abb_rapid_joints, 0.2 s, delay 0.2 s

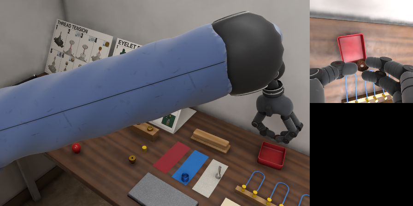R joints 115 44 -135 73 -71 7 -154, 902 -641 117, 8 -29 -95, -2 -96 29, 10, tips 0 -19 158, 15 16 160, -15 11 160. Torso joints 634. Base. Camera 103 -750 763, 63 51 -58, 63 -78 0
MoveAbsJ [114.5,44.4,-135.4,72.8,-71.2,6.9,-154.1], vmax, fine, tool0;
g_MoveTo 10.2;
Set_thumb [0.0,-18.8,158.5];
Set_index [15.2,16.3,159.8];
Set_middle [-15.2,11.5,160.5];
Set_torso [633.8];
Set_base [0.0,0.0,0.0];

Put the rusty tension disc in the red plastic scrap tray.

MoveAbsJ [112.0,48.2,-133.0,72.0,-64.2,10.3,-156.4], vmax, fine, tool0;
g_MoveTo 7.6;
Set_thumb [0.0,-16.9,157.5];
Set_index [15.2,14.5,158.9];
Set_middle [-15.2,10.5,160.2];
Set_torso [632.8];
Set_base [0.0,0.1,0.0];
